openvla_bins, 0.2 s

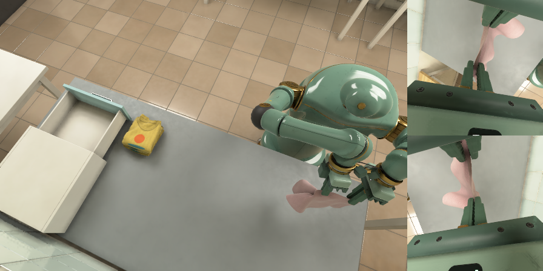R 398 181 758, 2 74 67, -20 66 -73, 2. L 480 205 746, -25 68 69, 22 -65 72, 9. Base. Camera 1060, -2 -39 -92

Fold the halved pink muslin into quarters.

126 127 125 125 136 135 0 126 129 124 124 134 135 11 128 128 128
